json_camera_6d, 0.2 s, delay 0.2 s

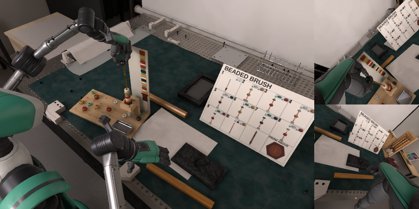R -33 189 755, 1 70 72, 90 -32 30, 96, tips 15 -12 123, 21 106 124, 4 106 125, -13 107 122, -28 104 102. L -134 -172 916, 1 70 72, -75 48 -46, 12, tips 15 -28 124, 15 -64 125, 7 -45 63, -10 -42 56, -22 -41 51. Base. Camera 1706, -1 -70 -72
{"right": {"position": [-0.033, 0.189, 0.755], "rotation": [-0.437, -0.643, 0.629, 0.899, -0.320, 0.298], "gripper": 0.096, "thumb": [0.015, -0.012, 0.123], "index": [0.021, 0.106, 0.124], "middle": [0.004, 0.106, 0.125], "ring": [-0.013, 0.107, 0.122], "little": [-0.028, 0.104, 0.102]}, "left": {"position": [-0.134, -0.172, 0.916], "rotation": [0.660, 0.535, -0.528, -0.751, 0.478, -0.455], "gripper": 0.012, "thumb": [0.015, -0.028, 0.124], "index": [0.015, -0.064, 0.125], "middle": [0.007, -0.045, 0.063], "ring": [-0.010, -0.042, 0.056], "little": [-0.022, -0.041, 0.051]}, "base": [0.000, 0.000, 0.000]}

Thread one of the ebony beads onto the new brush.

{"right": {"position": [-0.033, 0.189, 0.754], "rotation": [-0.437, -0.643, 0.629, 0.899, -0.320, 0.298], "gripper": 0.096, "thumb": [0.015, -0.012, 0.123], "index": [0.021, 0.106, 0.124], "middle": [0.004, 0.106, 0.125], "ring": [-0.013, 0.107, 0.122], "little": [-0.028, 0.104, 0.102]}, "left": {"position": [-0.135, -0.169, 0.920], "rotation": [0.660, 0.535, -0.528, -0.751, 0.478, -0.455], "gripper": 0.000, "thumb": [0.016, -0.039, 0.121], "index": [0.017, -0.054, 0.122], "middle": [0.007, -0.045, 0.063], "ring": [-0.010, -0.042, 0.056], "little": [-0.021, -0.041, 0.051]}, "base": [0.000, 0.000, 0.000]}
